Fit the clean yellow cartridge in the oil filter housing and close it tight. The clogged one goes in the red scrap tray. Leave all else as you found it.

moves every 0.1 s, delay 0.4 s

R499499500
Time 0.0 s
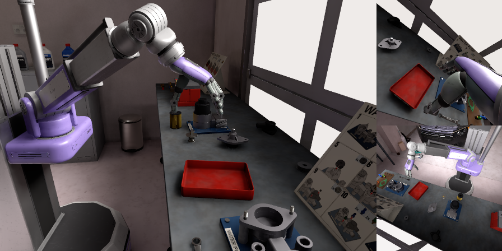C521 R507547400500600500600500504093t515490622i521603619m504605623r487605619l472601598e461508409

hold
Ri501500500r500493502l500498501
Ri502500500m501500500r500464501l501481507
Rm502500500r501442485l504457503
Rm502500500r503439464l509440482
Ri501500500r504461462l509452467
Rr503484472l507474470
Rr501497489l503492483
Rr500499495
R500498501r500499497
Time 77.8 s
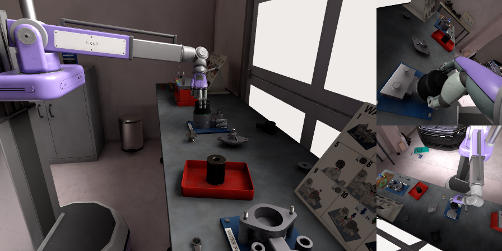C521 R517579517501600500475501403065t516507622i524587623m506586623r492529564l483531556e496525537

Rt501527495m500487498
Rt501526495i499486500
Rt501525496m501488499
Rt501517498i499491501m500492499r500500499
R499499499500498500500t500504500i500498500m500498500r500500499l500500501
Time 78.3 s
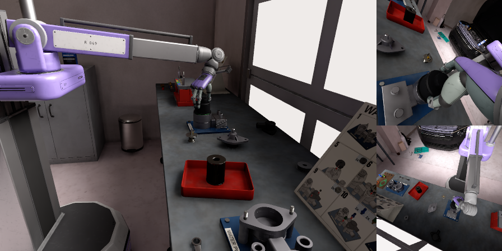C521 R517579517500600500434500425065t515507622i524587623m506586623r492529564l483531556e509525534

R499500499500497500500t500499500i499500500m499500500r499500500l499500500
R499500499500496500500i499500500m500501500r499500500l501500500
R499499499500493500500t499500500i500501500r500500499l501500500
R499499499500488500500t499500500m500501500r501500500l501500500
R499499499500478500500t499497500i500503500m500504500
R500499499500462500500t499494500i500506499m500507500r500500503l500499504
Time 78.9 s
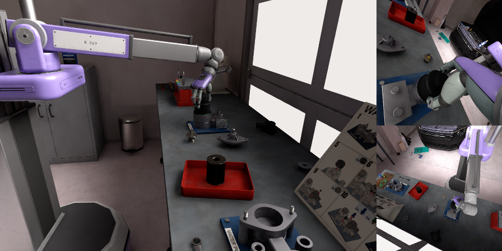C521 R517579517500600500437500423069t516505622i523589623m505588623r491528564l482531556e508525534

R500499499500451500500t500493499i500508498m501508500r500499505l500500508
R499499499500445499500t500496500i500505499m501505500r499502509l500500507
R499499499500443499500t500499500i500501500r499501506l500502509
R499498499500443499500r499501504
R499498499500444499500r500501503l500501505
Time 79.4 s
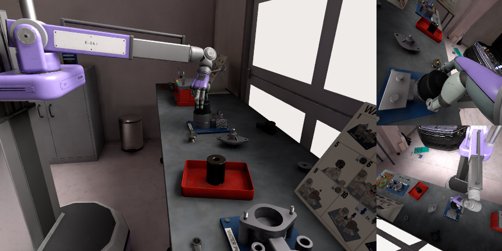C521 R518579517499600501485500401081t515499622i524595622m506595623r492528568l483530560e495525537

R499498499500443498500r500501502
R499499499501444499500r500501502l500501502
R499499499501445499500l500501502
R499499499501446499500r500501501l500501502
R499498498502448499500
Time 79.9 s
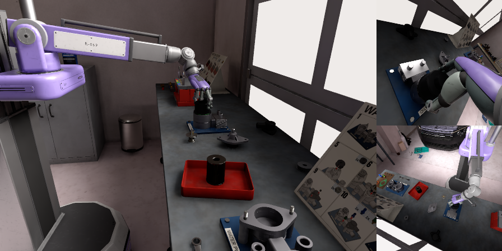C521 R518579518499600499577501436083t515498622i524597621m507597623r492530576l482531568e471524525

R500498498502448499500
R501498498502447499500
R500498499502445500500
R500498500502444500500
R500498500502443500500
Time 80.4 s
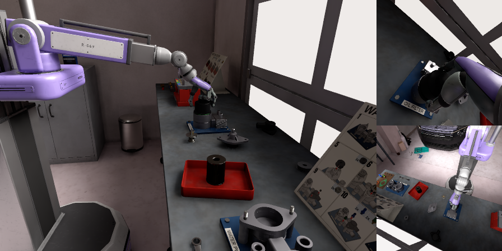C521 R517579518499600499596501528083t515498622i524596621m507597623r491532578l482532570e467524504

R500498499502444501500
R500498498501443501500
R500498499501443501500
R499498499501444502500
R499498499500444502500
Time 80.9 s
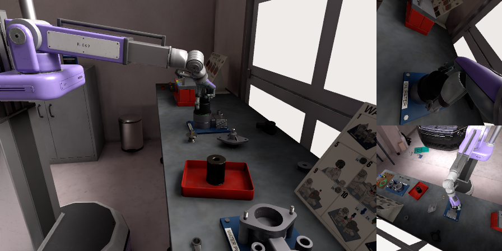C521 R517579518501600499526501597083t515498622i524596621m507597623r491532578l482532570e488525490

R500498499500445501500
R500498500500454501500
R499498499499466502500
R499498499499480502500
hold
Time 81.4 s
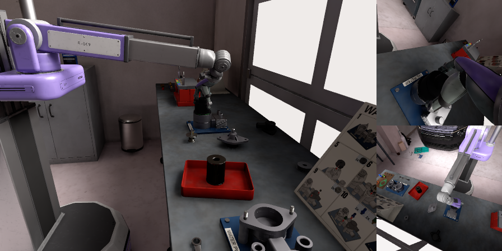C521 R517579518501600500430501572083t515498622i524596621m507597623r491532578l482532570e513525498

hold
hold
Rt500502500i500497501m500497500
Rt500505500i500494502m500493500
Rt500509500i500491502m500490500
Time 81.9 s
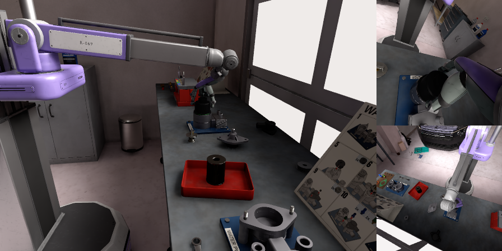C521 R517579518499600500411500546083t515498622i524596621m507597623r491532578l482532570e519525505

Rt500511500i500492501m500494500
Ri500499500m500495500
Rt500504500i500498500
Rt501524498i499488501m500487498r500499496l501500498
Rt503543490i498477500m499477495l501499496
R498499500500505499500t504550486i498474500m499474494r500499496l502499496
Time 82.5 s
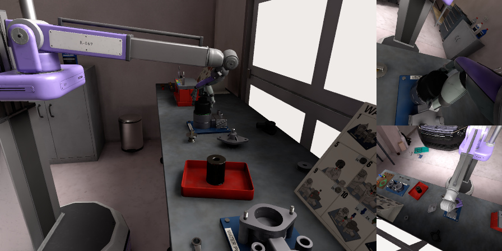C521 R517579518499600500411500546069t515505622i524590623m506588623r491532578l482532570e519525506

R499499500500516499500t505550485i498474499m499473493r500499496l502499496
R499500499501529500500t505549485i498474498r500499496l502500496
R499501499501541500500t505547486i499475498m500476494r500499496l501499496
R499500499500549499500t504543488i499479499m500478495r500499496l501499496
R499500499500552499500t504537491i499483499m500481496r500499496l500499496
R499500499501553500500t504530494i498487500m499485497r500499496
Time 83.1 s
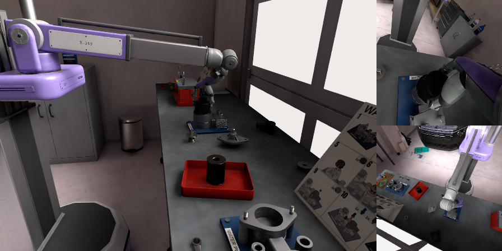C521 R517579518500600499419500559065t514506623i523586623m506585623r492530574l483531565e516525501

R499500499501552499500t503523496i499491500m499488498r500499496
R498500499501552499500t503518498i499493501m499490499r500500496l500501498
R498500500501552499500t502514498i500493500m500492499r500500496
R499500500500553499500t502513498
R499501500500553499500t503519498i499489501m500489499r500500497
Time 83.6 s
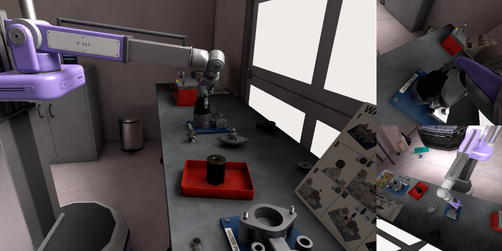C521 R518579518499600499496501600065t514506623i524586623m506586623r492529568l483530559e495525490

R498500499500552499500t503525496i499488500m500486498
R498500500499552499500t503526496i499487500
R498500500499552499500t504532494i499482500m500482497
R498500500499551499500t505533494m500481497
R499500500499550499500t505530495i499484500m500482497
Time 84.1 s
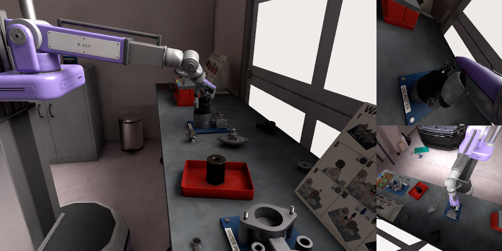C521 R518579517499600500579501562066t514506622i524588623m506586623r492529565l483531557e472524497

R499500500499551500500t505529495m500483497
R499500500499551500500t504528495i498485500
R499500500499552500500t504527496
R499500500498553500500t504526496i498486501m499484498
R499500500499552500500t503525497m499485498
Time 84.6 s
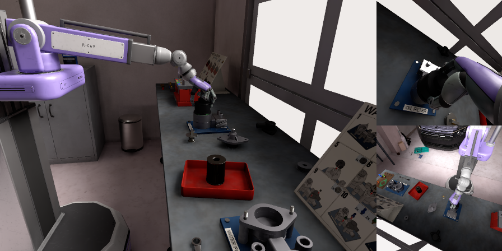C521 R518579517500600501596501473065t514507622i524587623m506586623r492529564l483531556e466524517

R499500500499552500500i499486500
R500500500499552501500t502529495i499483500m500484497
R500500500500551501500t502532494i499482500m500483497
R499500500500553501500t502531494i499484500
R499500500500549501500t502530495
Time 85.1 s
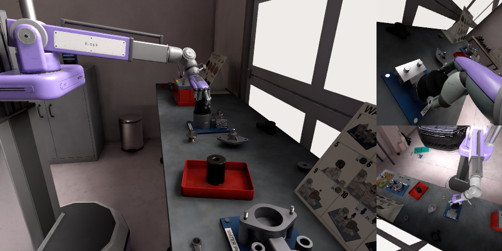C521 R517579517501600501535500406066t516506623i523588623m506586623r492529564l483531556e482525534

R500500500500540502500t502529495i499485500m500484497
R500500499500528501500t501528495
R500500499500514501500t501527496i499486501m500485498
R499500499500505501500t502526496
Ri499486500
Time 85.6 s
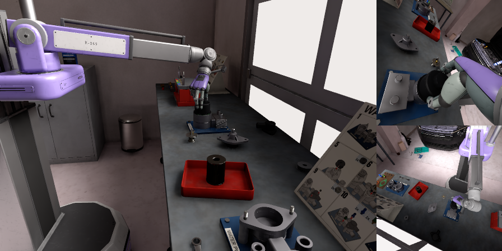C521 R517579517501600500448500415065t516506623i523587623m506586623r492529564l483531556e506526535

Rt502531494i499482500m500483497
Rt501520498i499489501m500489499r500500499
R500500499501498500500t500503500i500499500m500498500r500500499
R500500499500496500500t500499500i500501500m500501500r499500500
R499500499500495500500r499500500
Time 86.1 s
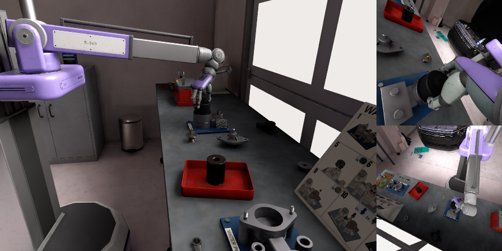C521 R517579517500600499433500426065t515506623i524587623m506586623r492529564l483531556e509526533

R499500499500493500500t500499500i500501500m500501500r500500499
R500500499500487500500i500501500m500501500r501500500
R500500499500477500500t500496500i500504499m500504500
R500500499501463500500t500493500i500509498m500509500r500500503l500500502
R499499499500453500500t500495499i500510497r499500503l499500508
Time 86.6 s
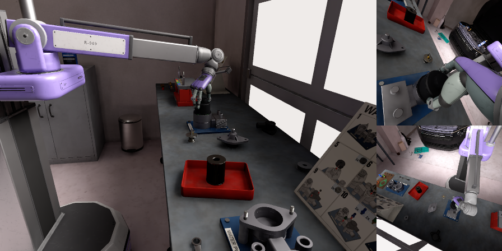C521 R517579517500600500437500423069t515504623i524589623m506587623r492529565l483531557e507526534

R499498499500449499500i500506498r499502509l499500506
R499498499500447499500i500501500l500501509
R499498499500448499500i500497501r500501505l500501505
R499498500500448499500i500497501r500501505l500501506
R499499499500448499500t500501501i500497501l500501502
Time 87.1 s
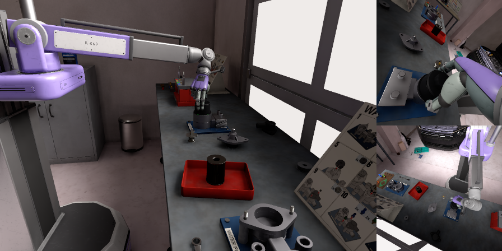C521 R517580517499600500492500400085t515498622i524600620m506596623r492529568l482531561e490526536

R499499499500448499500t500501500l500501502
R499499499501448499500l500501502
R499498499501448499500
R499498498501450499500
R500498498501450499500
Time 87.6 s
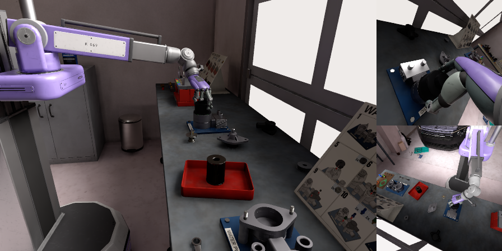C521 R518580517499600499576501435084t515498622i524597621m506597623r492531578l482532569e469525523

R500498498502450500500
R500498499502450500500
R500498499502449500500
R500498499502448500500
R500499499502448500500
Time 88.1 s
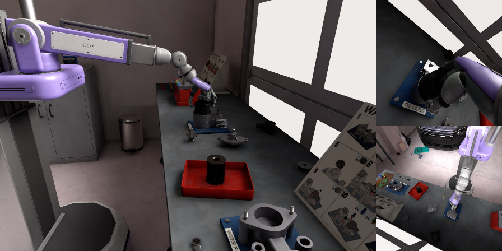C521 R517580518499600499597501523082t515499622i524596621m506597623r492531578l482533570e468525503

R500499500501447500500
R499498499501447501500
R499498499501447502500
R500499499501448502500
R500498499500448501500
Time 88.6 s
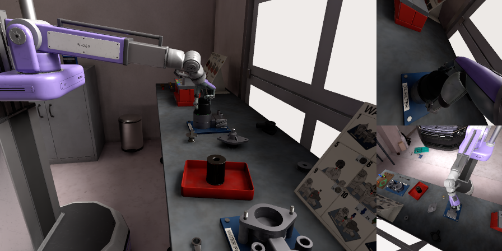C521 R517580518501600499540501592082t515499622i524596621m506597623r492531578l482533570e487525490

R499498499500448501500
R499498499500450501500
R499498499500459502500
R499498499499470502500
R499498499499483501500
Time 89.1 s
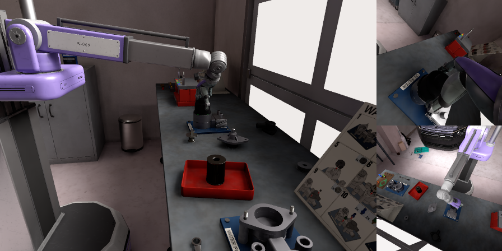C521 R517580518501600500448501585082t515499622i524596621m506597623r492531578l482533570e511526496

hold
hold
Rm500501499
Rt500504501i500496501m500497500
R499499500t500507500i500493501m500494499
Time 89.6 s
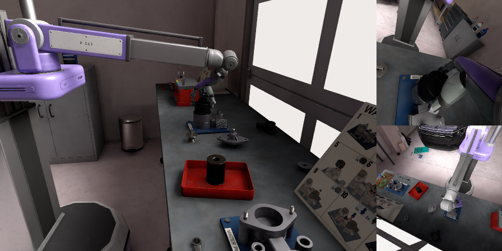C521 R517579517500600500410500544082t515499622i524596621m506597623r492531578l482533570e519526506

Rt500510500i500490501m500491500
Rt500510500i500490501m500489500
R499499499t500497500i500492500m500489500
Rt500509500i500492501m500496500r500500499
Rt501530496i499483500m500488498r500499497l501499497
Rt503549488i498475498m500480496r500499496l501499496
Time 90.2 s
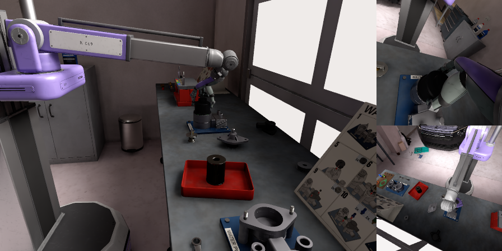C521 R517579518500600500410500544069t515504622i524588623m506590623r492531578l482533570e519526506

R500499499501507500500t504552485i498472497m500477495r500499496l502499496
R499499499501518500500t505553483i497469495m500474493r500499496l501499496
R499500500500532500500r500499496l501499496
R499500500500544500500r500499496l501499496
R499500499501551500500r500499496l501500496
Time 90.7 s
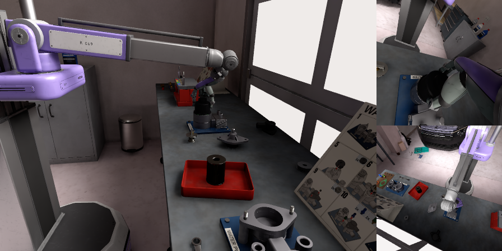C521 R517579518500600500411500545064t515506622i524585623m506585623r492530575l483532567e519526505

R499500499501554500500r500499496l501500497
R499500500501554500500t507552482r500499496l500500497
R499500499501555499500t507551482i497470496r500499496
R499500499501553499500
R499500499501554499500t508550483i497471496m500475494r500500497l500501499
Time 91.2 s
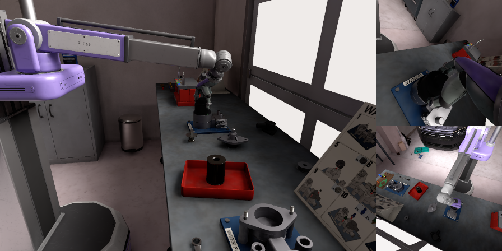C521 R517579518500600499462501593063t514506623i525585623m506585623r492529570l484531561e504525492

R499500500501554499500
R499500500500554499500
R498500500500553499500t507549484r500501498
R498500500500551498500
R498500500499550498500
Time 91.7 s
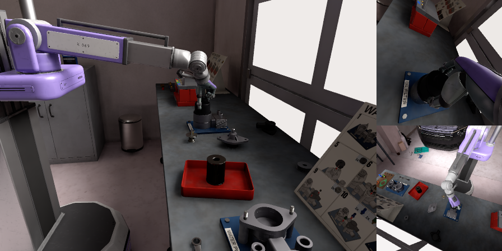C521 R518579517499600500557501582063t514507623i525585623m506586623r492528566l483531557e478525493

R498500500499550499500t507548484i496470496r499500498
R499500500499551499500
R499500500499552499500
R499500500499554499500
R499500500499554499500
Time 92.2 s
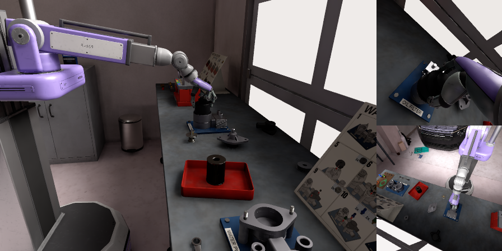C521 R518580517499600500600501502063t515507623i526585623m506586623r492529565l483531557e466525510

R499500500499554500500
R499500500499554501500
R499500500498551501500
R499500500498544501500t508547484i495470496m499475494
R499500500499536501500
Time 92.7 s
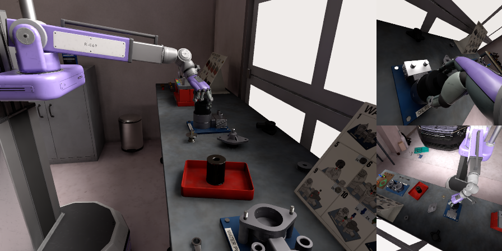C521 R517580517500600502558501419063t516507623i525585623m506586623r492528564l483531557e476525530

R498500499499529501500t514547484i494469496m498473494
R496499499500524501500t521547484m497471493
R495499499500521501500t527547484i491470495
R495499500500518501500t530546484
Rt531546485m497472493
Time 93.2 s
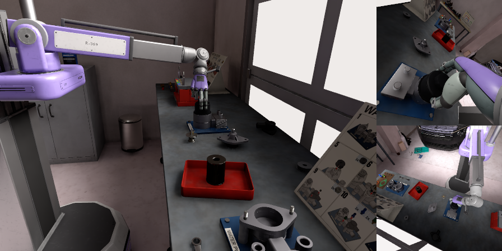C521 R518580517501600500486500401061t502509622i529584623m508588623r492528564l483531557e495526537

Rt530544485m498475494
Rt531543486i491471495m498476494
Rt531541488i491471496
Rt519526497i494481499m498485498r500500499
R498499500500504500500t504504500i499497500m500497500r500500499
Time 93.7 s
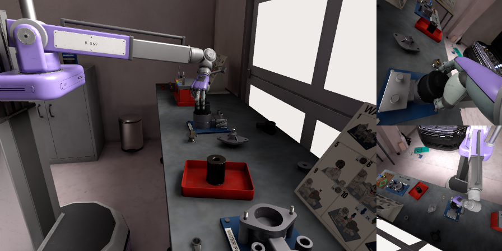C521 R517580517500600500465500406060t499510621i529584623m507586623r492528564l483531557e500526537

R498499500500502500500t500499500i501500500m500501500r499500500l499500500
R499499500500500500500r499500500l499500500
R499498500500499500500t501500500i499500500m500501500r500500499l501500500
R499498500500499500500t501500500i499500500m500501500r501500500l501500500
R499498499500498500500t501496500i499503500m500504500
R499497499500497500500t508492501i497506500m500508500r500501505l500500502
R499493499500496500500t511491501i495509499m500510500r499501506l500500505
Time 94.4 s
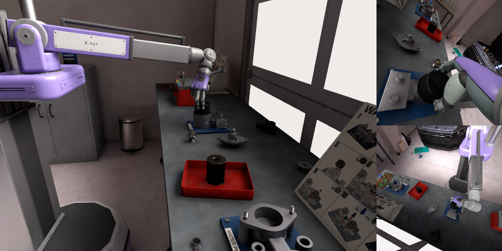C521 R517580517500600500466500406064t498508621i530586623m507588623r491528564l482531557e499526537

R499486499500493500500t512491500i496509498m499510499l500500507
R499477499500490500500t508492500i498508498m499510500r499502508l500500510
R498468499500487500500t505494500m500506500r500501503l500500506
R496464498500485500500i499503499m500502500r500501503
R492466497500483500500t502499500m500499500r500501503l500501502
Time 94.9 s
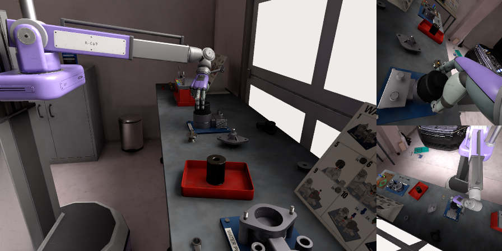C521 R517578517500600499472499404081t507500622i526595622m507597623r492529569l482531560e497524537

R488468497500483500500m500498500
R486471497500483499500l500501502
R486476497500485499500l500501503
R489482498500489500500
R493489499500493500500
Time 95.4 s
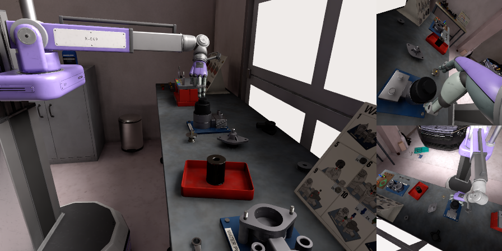C521 R515562517499600500498500400093t514493622i524601620m506604623r491531576l482531567e487509536

R496494499
Rl500500501
hold
hold
hold
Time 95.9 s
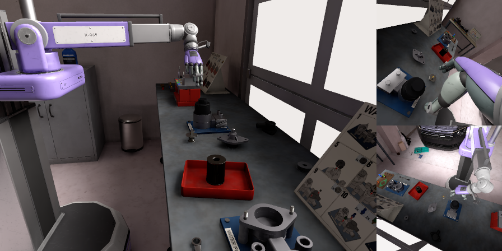C521 R510552516500600500519500402093t515493622i524601620m506603623r491531578l482532570e477502534

hold
hold
hold
hold
hold
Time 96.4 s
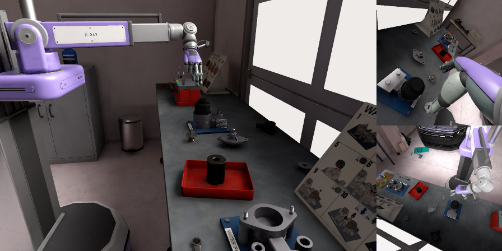C521 R510552516500600500519499402093t515493622i524601620m506603623r491531578l482532570e477502534

hold
hold
hold
hold
hold
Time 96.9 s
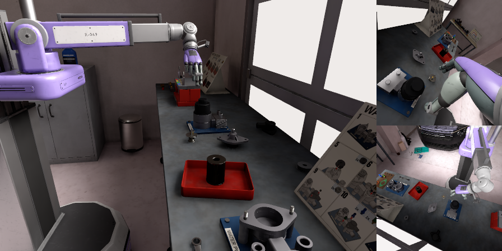C521 R510552516500600500519499402093t515493622i524601620m506603623r491531578l482532570e477502534

done
